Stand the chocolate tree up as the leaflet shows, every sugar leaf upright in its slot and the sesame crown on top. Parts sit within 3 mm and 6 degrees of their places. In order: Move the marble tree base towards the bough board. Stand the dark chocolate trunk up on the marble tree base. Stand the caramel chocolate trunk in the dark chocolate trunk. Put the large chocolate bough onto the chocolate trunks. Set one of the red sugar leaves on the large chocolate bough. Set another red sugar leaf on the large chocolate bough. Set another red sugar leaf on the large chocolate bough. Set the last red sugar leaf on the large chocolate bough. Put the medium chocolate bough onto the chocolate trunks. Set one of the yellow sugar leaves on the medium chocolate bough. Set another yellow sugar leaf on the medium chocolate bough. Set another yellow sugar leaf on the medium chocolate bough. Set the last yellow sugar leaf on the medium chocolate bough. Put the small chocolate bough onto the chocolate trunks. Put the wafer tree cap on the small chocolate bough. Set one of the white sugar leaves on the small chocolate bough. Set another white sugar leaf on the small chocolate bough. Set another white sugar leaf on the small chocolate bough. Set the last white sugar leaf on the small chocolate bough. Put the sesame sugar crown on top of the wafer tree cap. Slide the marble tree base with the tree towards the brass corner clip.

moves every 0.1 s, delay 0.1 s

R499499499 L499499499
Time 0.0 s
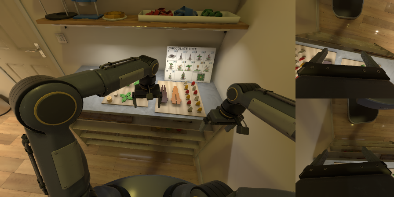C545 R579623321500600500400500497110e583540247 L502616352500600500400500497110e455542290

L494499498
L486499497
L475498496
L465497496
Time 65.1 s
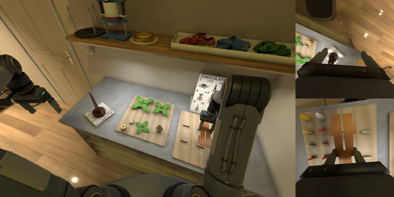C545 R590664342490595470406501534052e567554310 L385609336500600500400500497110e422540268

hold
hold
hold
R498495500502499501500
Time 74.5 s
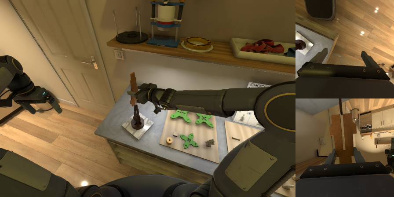C545 R482602370427531561436500423052e567540285 L385609336500600500400500497110e422540268

R501501498e501504500 L501501499e500504501
R501501499 L500501498
R501501499 L501501498
R501501499e500503500 L501501499e500503501
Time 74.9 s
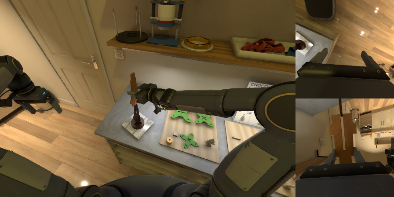C545 R482602370427531561436500423052e567540285 L385609336500600500400500497110e422540268

R501502499 L501502499
R501502499 L501502499
R500502499e500504501 L501502499e500504501
R500503498 L501503499
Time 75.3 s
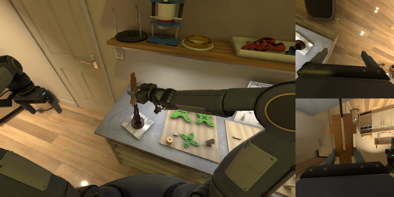C545 R482602370427531561436500423052e567540285 L385610336500600500400500497110e422541268

R501503499e501505500 L501503499e500505501
R501503499 L501503499
R501503499e500505500 L501503499e500505501
R501503498 L501503499
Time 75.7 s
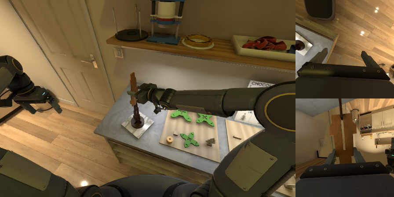C545 R481602370427531561436500423052e567540285 L385610336500600500400500497110e422541268

R501504498e501506500 L501503498e500506500
R501503499 L501503498
R501504499e500506500 L501504499e500506501
R501504499 L501504499
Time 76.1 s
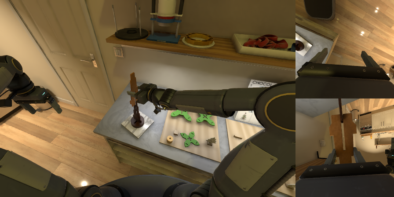C545 R482602370427531561436500423052e567540285 L385609336500600500400500497110e423541268

R501504499e500506500 L501504499e500506501
R501504499 L501504499
R501505499e501507500 L501505499e500507501
R501504498 L500504499
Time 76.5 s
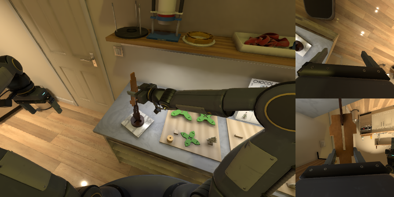C545 R482602370427531561436500423052e567540285 L385610336500600500400500497110e423541268

R501504499e501507500 L501504499e500507501
R501504499 L501504499
R501505499e500507500 L501505499e500507500
R501505498 L501505499
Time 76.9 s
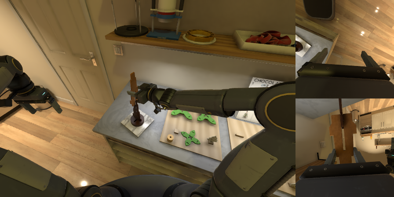C545 R482602370427531561436500423052e567540285 L385609336500600500400500497110e423540268

R501505498e500507500 L501505498e500507500
R500504499 L501504499
R501505499e501507501 L501505499e500507501
R501505499 L501504499
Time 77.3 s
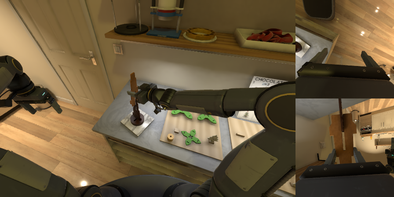C545 R481602370427531561436500423052e567540285 L385610336500600500400500497110e422541268

R501505499e500507500 L501505499e500507500
R500504499 L500504499
R501505499e501507500 L500505499e500507501
R501504499 L501504499
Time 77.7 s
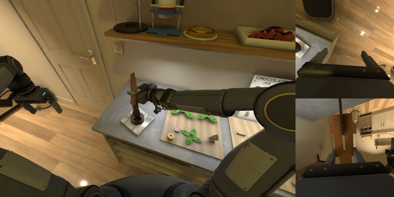C545 R481602370427531561436500423052e567540285 L385610336500600500400500497110e422541268

R501504499e501507499 L501505499e500507500
R501504498 L501504499
R501505498e500506500 L501504498e500506500
R501504499 L501503498
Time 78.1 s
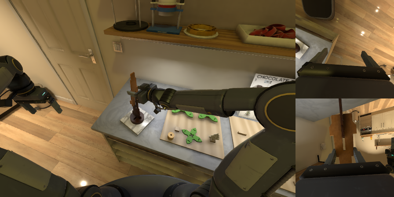C545 R482602370427531561436500423052e567540285 L385609336500600500400500497110e422541268

R501504499e500506500 L501504499e500506501
R501503499 L501504499
R501504499e501506500 L501504499e500506501
R500503499 L500503499
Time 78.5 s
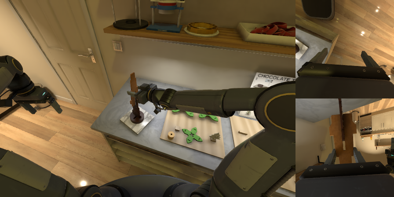C545 R482602370427531561436500423052e567540285 L385610336500600500400500497110e422541268

R501504499e500506500 L501504499e500506501
R501503499 L501503499
R501503499e501505500 L501503499e500505501
R500502498 L500502499
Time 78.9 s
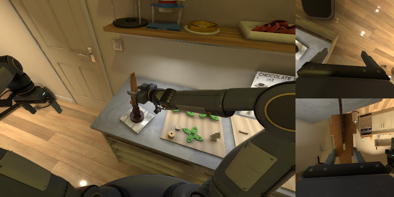C545 R482602370427531561436500423052e567540285 L385609336500600500400500497110e422540268

R501503499 L501503499
R501502499e500504500 L501502499e500504500
R501503499 L501502499
L501501499
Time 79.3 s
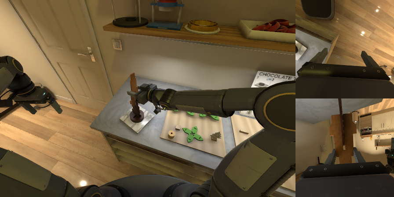C545 R482602370427531561436500423052e567540285 L385610336500600500400500497110e422540269

R501501499 L501501498
R501502499e501504500 L501502498e500504501
R501502499 L500502499
R501501499
